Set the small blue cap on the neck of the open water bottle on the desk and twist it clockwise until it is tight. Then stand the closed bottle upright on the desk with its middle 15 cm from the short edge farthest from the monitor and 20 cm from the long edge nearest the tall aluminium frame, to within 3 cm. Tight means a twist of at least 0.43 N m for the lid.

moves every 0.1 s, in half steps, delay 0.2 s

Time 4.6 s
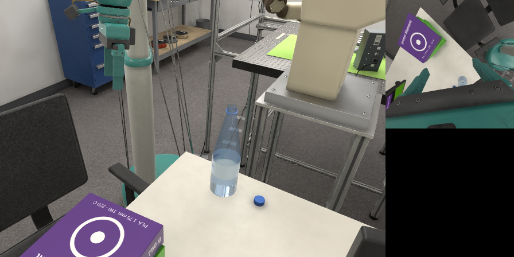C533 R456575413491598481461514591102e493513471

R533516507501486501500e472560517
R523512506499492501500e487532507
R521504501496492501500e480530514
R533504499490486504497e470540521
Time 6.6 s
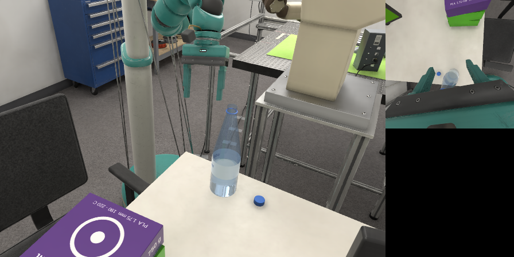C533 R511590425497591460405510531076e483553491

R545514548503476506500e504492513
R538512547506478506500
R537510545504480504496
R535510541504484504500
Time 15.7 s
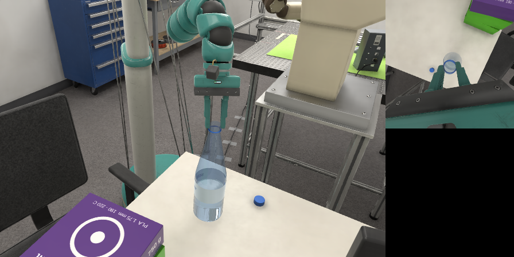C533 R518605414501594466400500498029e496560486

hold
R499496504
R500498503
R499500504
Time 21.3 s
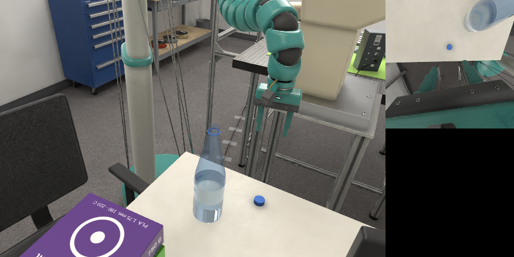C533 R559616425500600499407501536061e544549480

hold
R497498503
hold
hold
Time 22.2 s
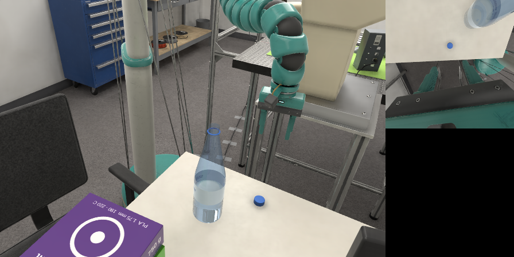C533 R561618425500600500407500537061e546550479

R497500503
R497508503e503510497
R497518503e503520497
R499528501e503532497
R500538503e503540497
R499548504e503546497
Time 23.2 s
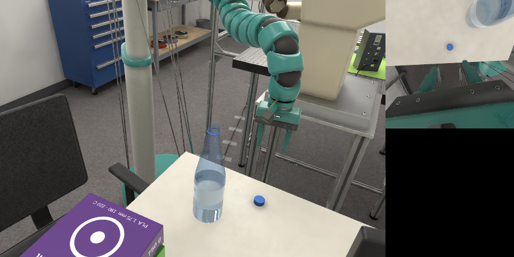C533 R561631425500600500407500537061e546561479

R499540504e503542497
R499540504e503540497
R499536501e504538496
R499540501e504540496
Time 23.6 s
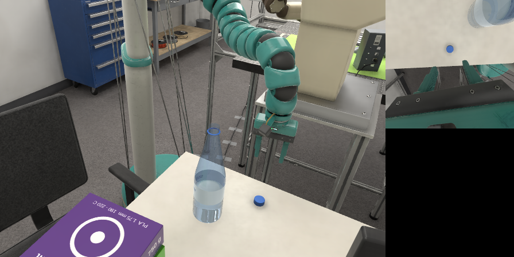C533 R561640425500600500407500537061e546571479

R497538503e503540497
R497540503e503542497
R500540503e503544497
R499544501e503546497
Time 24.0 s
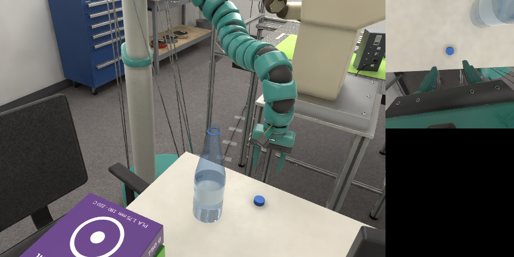C533 R561649425500600500407500538061e546579479

R497542503e503544497
R497546503e503546497
R499544501e503546497
R499544501e501546496
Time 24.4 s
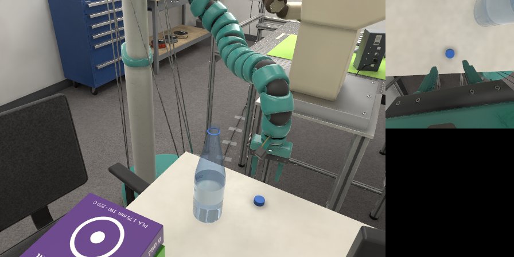C533 R561658425500600500407500537061e546589479

R499542501e501544496
R497540503e503542497
R499532504e503538497
R500522503e503530497
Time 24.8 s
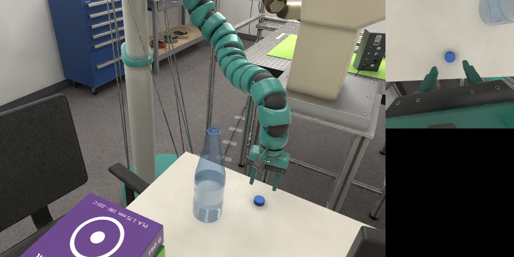C533 R561668425500600500407500538061e546598479

R499510501
hold
hold
hold
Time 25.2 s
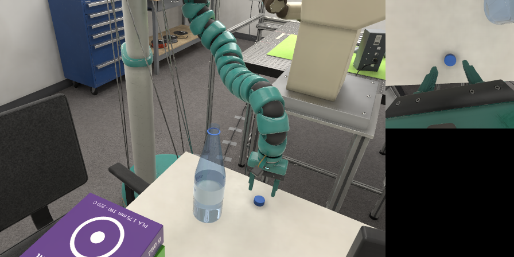C533 R561673425500600500407500537061e546605479

hold
R497504503
R497508503500500500496
R499514501
R499518501500500500493
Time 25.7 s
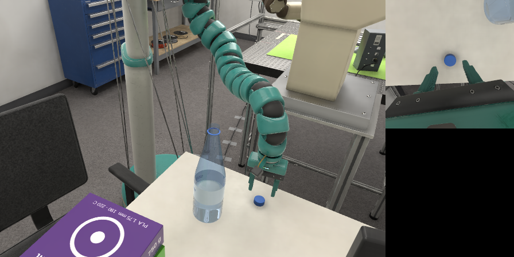C533 R561673425500600500407500537061e546605479

R500522503
R500524503499500499497
R497524503
R497522503500500500497
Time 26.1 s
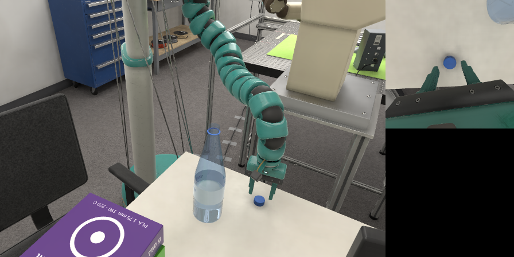C533 R561677425500600500407500538054e546607479

R499520501
R499518499
R499514501
R499510504
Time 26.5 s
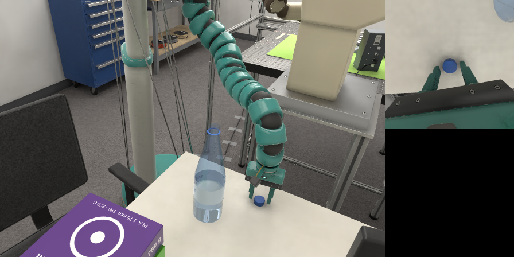C533 R561683425500600500407500538048e546609479

hold
R497502503
hold
hold
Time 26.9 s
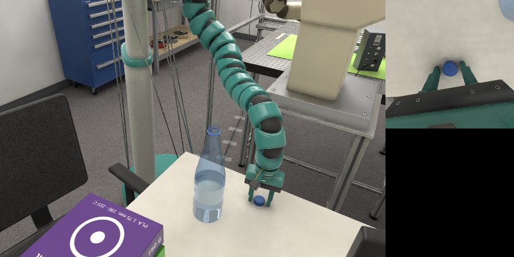C533 R561685425500600500407500537048e547610479

R499496504500500500492
R497496506500500500460
R497496506500500500460
R499498504500500500460
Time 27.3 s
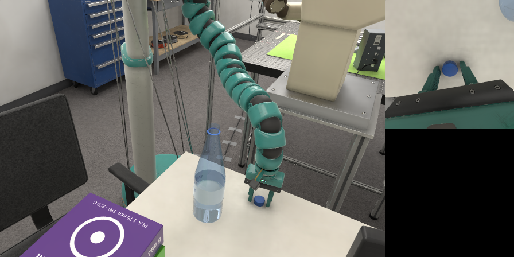C533 R561685425500600500407500537048e547610479

R500500503499500499460
R499500501499500499490
R497500503500500500490
R497500503500500500490
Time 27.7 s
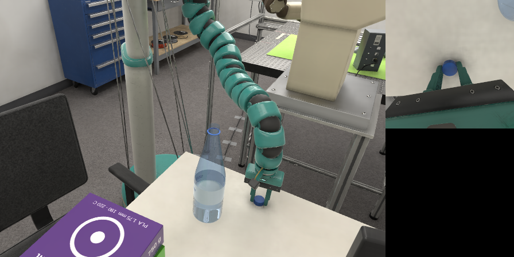C533 R560685426500600500407501537034e546611479

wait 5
R500498503
R500490503e507488496
R499478501e507476496
R497466503e504466496
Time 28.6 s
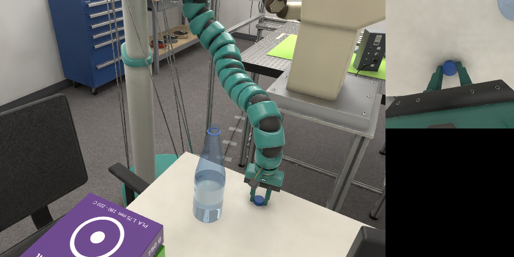C533 R560685426500600500407500537033e546611479

R497458503e503460497
R497450503e501456496
R497448503e501454496
R499452501e504454493
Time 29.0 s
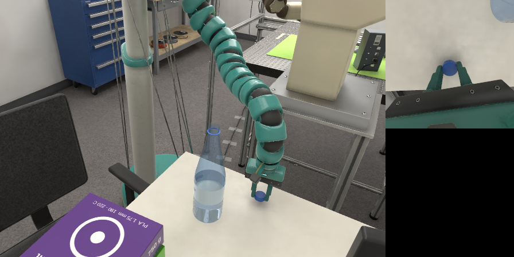C533 R561679426500600500407501537033e546604480

R499454501e506456494
R499460501e504462496
R499466501e503466494
R500464503e503464494
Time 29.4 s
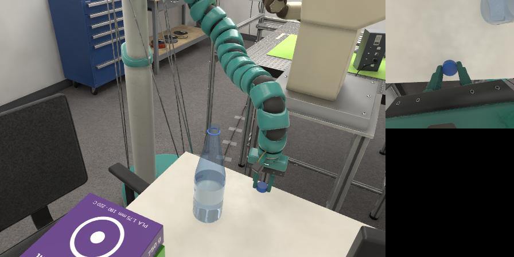C533 R560669426500600500407500537033e546595480

R497456503e503458497
R497458503e503462497
R497466503e503466494
R499464501e503462494
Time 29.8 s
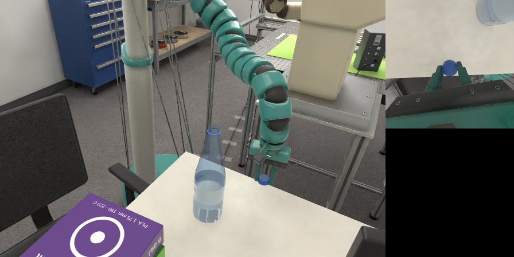C533 R561661426500600500407501537033e546587480

R499458501e504458496
R497462503e504462496
R499464504e504466496
R499466504e503468494
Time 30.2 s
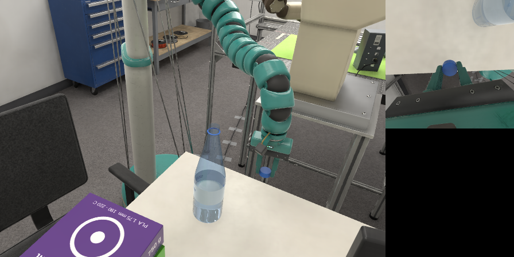C533 R560653426500600500407501537033e546579480

R499462501e503464494
R499462501e503464494
R497464503e504464496
R497468503e504466496
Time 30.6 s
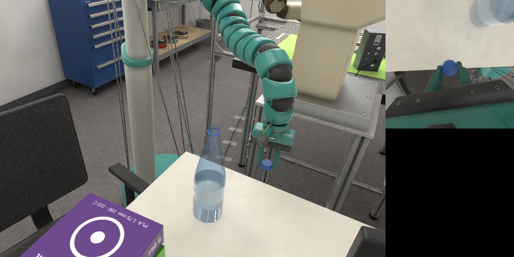C533 R560646426500600500407500537033e546572480

R499466504e504466496
R499462504e503464494
R497460503e503462494
R497464503e503464494
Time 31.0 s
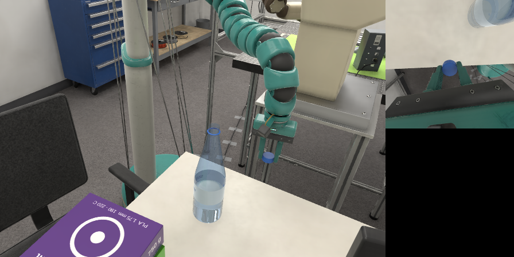C533 R560639426500600500407501537033e546565480

R499470501e503466494
R499478501e506470494
R497488503e504482496
Re503494497
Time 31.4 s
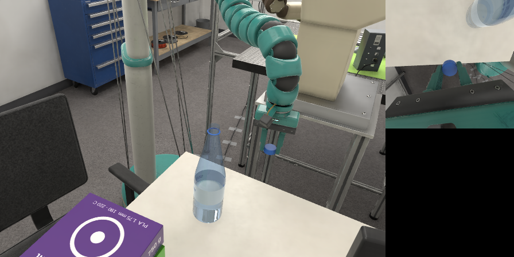C533 R561631426500600500407500537033e546557480

hold
R499496504
hold
R497496503
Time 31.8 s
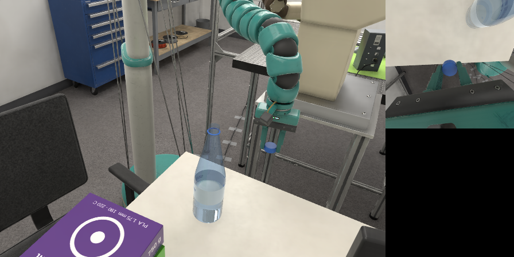C533 R560630426500600500407501537033e546555480

R496490501
R493480501
R492470500
R489462500
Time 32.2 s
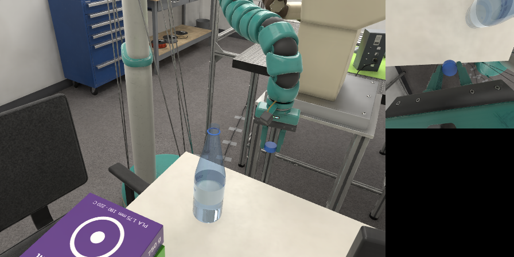C533 R560630426500600500407500537033e546555480

R487456499
R483452497
R477450497501500501500
R476450496
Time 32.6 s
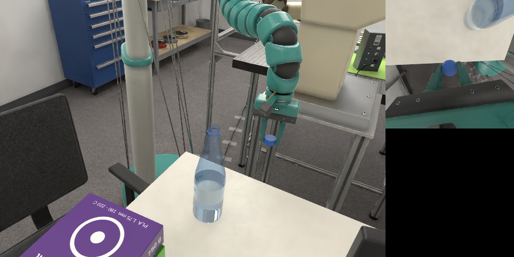C533 R559622425500600499407501537033e544552480

R472452494
R467454493
R463458491
R462464490
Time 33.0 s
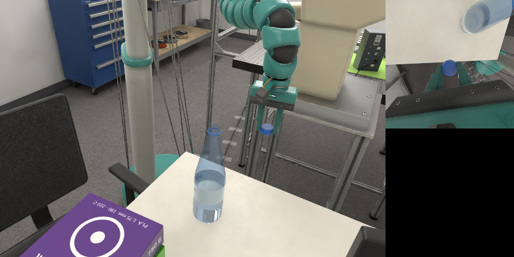C533 R554612424500600500407500537033e541547478

R456468490
R452472489
R446476489
R443478489
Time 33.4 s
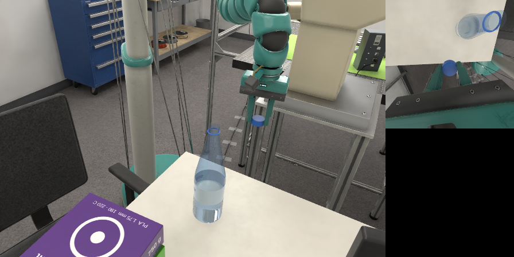C533 R546605421500600500407500537033e536543476

R442484490
R445490490
R448496490
R452498491
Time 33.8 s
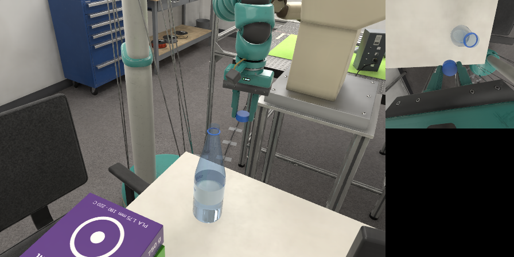C533 R534600418500600500407500537033e529540474

R456500493
R462500493
R467500496
R472500497
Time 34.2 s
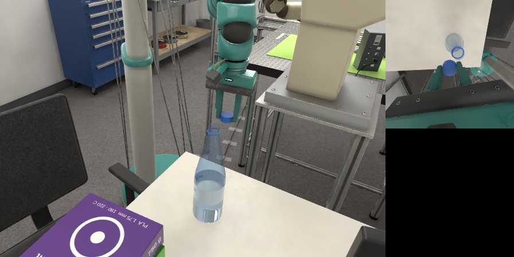C533 R524600416500600500407500537033e523540471

R477500497
R483498497
R489498500
hold
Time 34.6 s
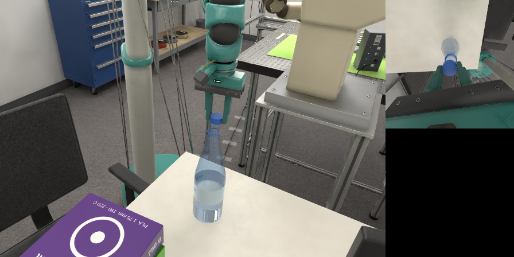C533 R518601415500600500407500537033e519540470

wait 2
R500498503
hold
R500498503
R501498504
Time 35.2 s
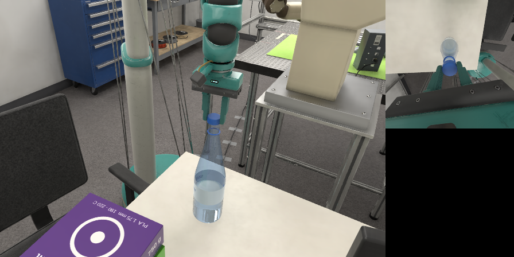C533 R517600414500600500407500537033e519539470

hold
R500498503
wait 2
R500502503
R501508504
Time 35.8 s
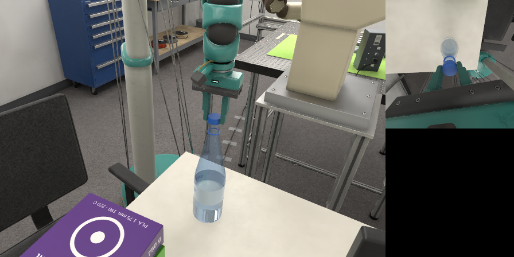C533 R517600414500600500407500537033e519539470

R501510504
R500508503
R499506504
R499506504
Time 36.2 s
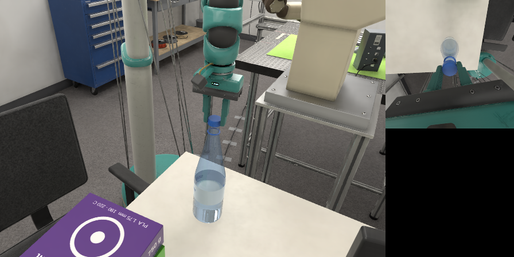C533 R517602414500600500407500537033e519540470

R500506506
R499504504
R499502504
R500502503
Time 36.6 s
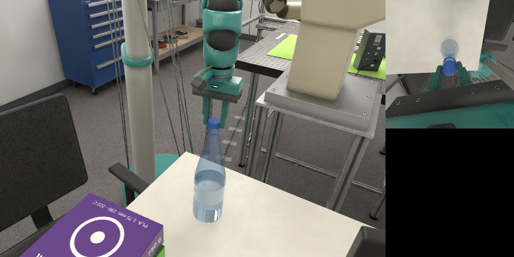C533 R517604415500600500407500537033e519541470

R500502503
R499502504
hold
R499502504
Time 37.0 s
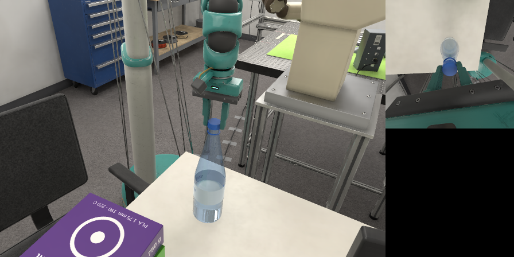C533 R517604414500600500407500537033e519542470

hold
R500502503
hold
R500502503
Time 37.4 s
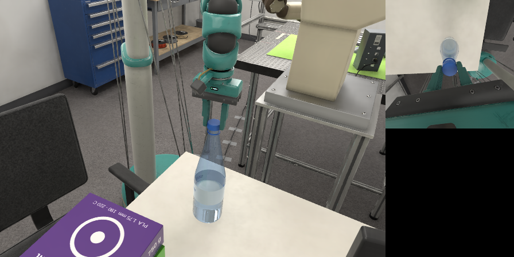C533 R517605415500600500407500537033e519542470

hold
R499502504e509496494
R499502504
R500502503
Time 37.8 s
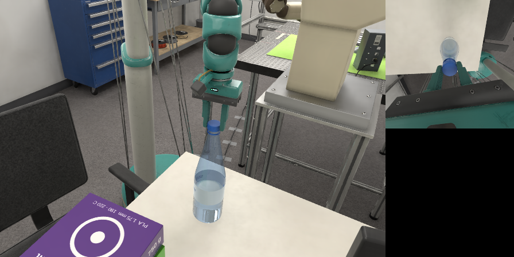C533 R517606415500600500407500537033e519543470

R499502501
R499498504
hold
hold
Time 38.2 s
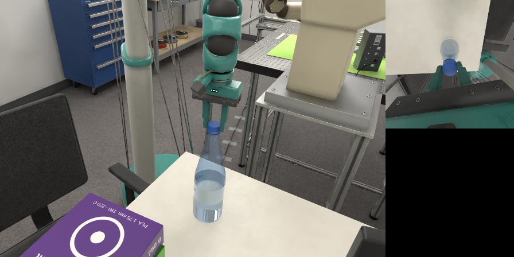C533 R517606415500600500407500537033e519542470

hold
hold
hold
R499500501
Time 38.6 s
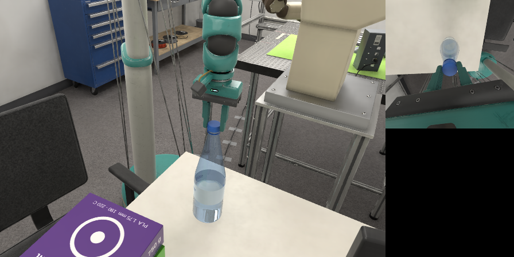C533 R517606415500600500407500537033e519542471

R497506500
R497510500
hold
R499510501500506500500
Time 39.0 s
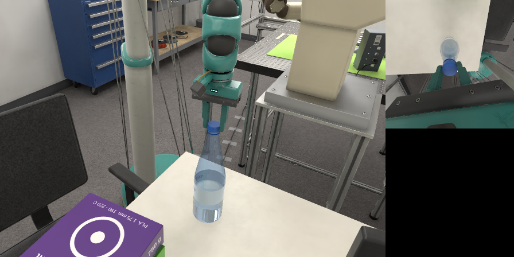C533 R517606414500600500407500537033e519542470

R499508501500518500500
R500508503500528500500
R500508503500536500500
R500506503500546500500
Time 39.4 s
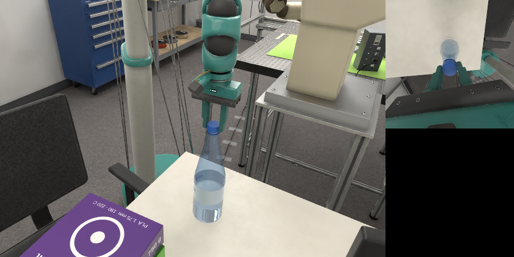C533 R517606414500600500411500545033e520541470

R499506501500558500500
R499506504500566500500
R500506503499568501500
R500506503500568500500
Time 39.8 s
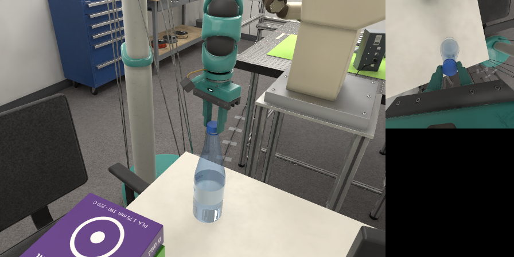C533 R517606414500600500432500574033e523537469

R500506503500568500500
R500506503500570500500
R499506504500570500500
R499506504500570500500
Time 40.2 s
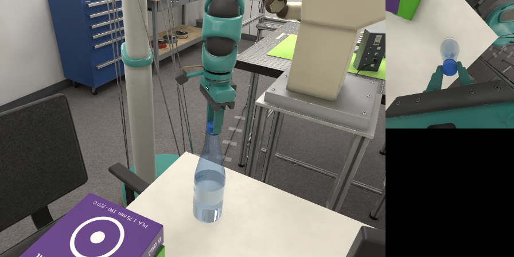C533 R517606414500600500475500597033e526532468

R499506501500568500500
R499504501500568500500
R497504503500570500500
R499506504500570500500
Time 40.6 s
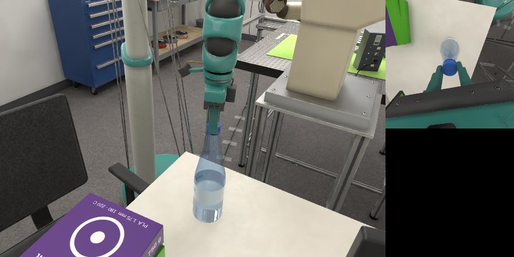C533 R517606415500600500525500597033e527528468

R499506504500570500500
R499506504500570500500
R499504501500568500500
R499504501500568500500
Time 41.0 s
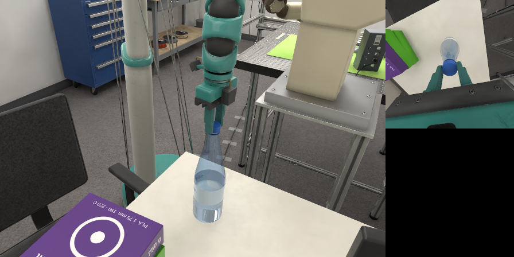C533 R517607415500600500568500573033e527526467

R497504503500570500500
R499506504500570500500
R500506503500570500500
R499504501500570500500
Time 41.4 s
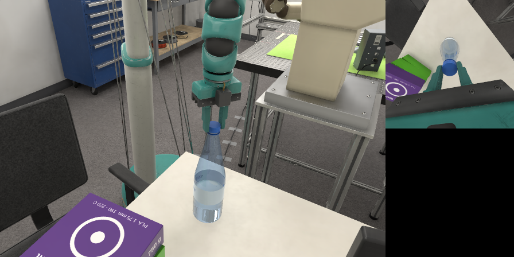C533 R517607415500600500595500531033e527526467

R497504503500570500500
R497506503500570500500
R500506503500568500500
R499504501500568500500
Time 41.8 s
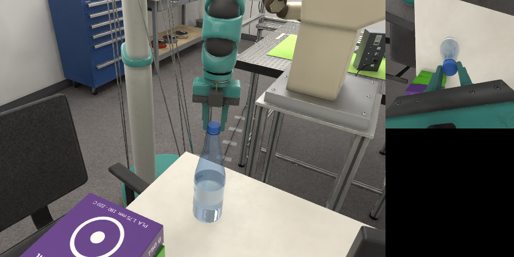C533 R517607415500600500598500482033e527525467

R497504503500570500500
R497506503500570500500
R500506503500570500500
R500506503500570500500
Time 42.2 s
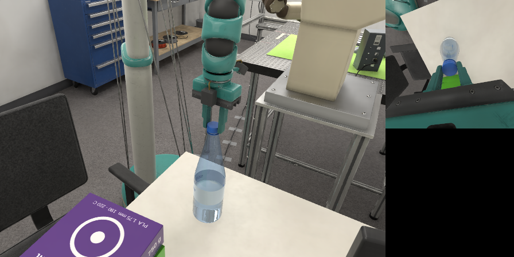C533 R517607415500600500578500437033e527525467

R499504504500570500500
R499504504500568500500
R499506501501568501500
R499506501501570501500
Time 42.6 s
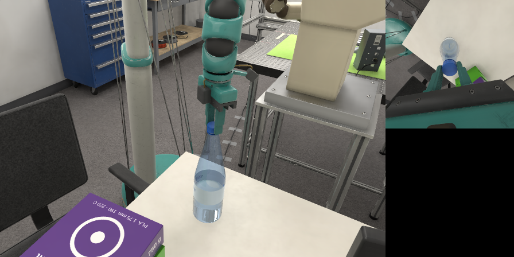C533 R518607415500600500538500407033e527525467

R499504504500570500500
R499504504500554500500
R499504504501528501500
R500504506
